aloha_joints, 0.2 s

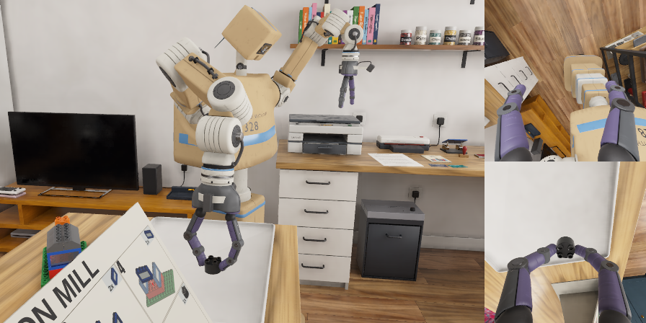R joints -40 127 1 67 -54 35 88, 354 -668 80, 2 -12 -99, 99 15 0, 25, tips 0 -21 145, 0 21 146. L joints 156 20 -120 97 -84 57 -117, 344 222 306, 0 0 -100, 0 -100 0, 126, tips 0 75 146, 0 -74 147. Torso joints 429. Base. Camera 731 -1224 437, -48 84 -24, 87 50 1
[2.722, 0.351, -2.100, 1.685, -1.465, 0.997, -2.044, 1.00, 0.000, 0.075, 0.146, 0.000, -0.074, 0.147, -0.690, 2.225, 0.022, 1.177, -0.944, 0.606, 1.537, 0.20, 0.000, -0.021, 0.145, 0.000, 0.021, 0.146, 0.429, 0.000, 0.000, 0.000]

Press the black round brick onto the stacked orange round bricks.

[2.723, 0.352, -2.098, 1.688, -1.465, 0.996, -2.041, 1.00, 0.000, 0.075, 0.146, 0.000, -0.074, 0.147, -0.480, 2.160, -0.094, 1.331, -0.985, 0.520, 1.497, 0.08, 0.000, 0.002, 0.135, 0.000, -0.013, 0.129, 0.430, 0.000, 0.000, 0.000]
